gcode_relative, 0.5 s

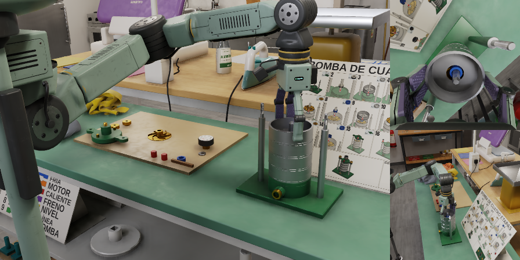R 604 -385 165, 0 0 -100, -78 -63 0, 94. Base. Camera -210 -719 495, 75 55 -36, 58 -81 -4

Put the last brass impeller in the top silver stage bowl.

G91 G1 X0.0 Y0.0 Z0.0 A0.0 B0.0 C0.0 S106.8
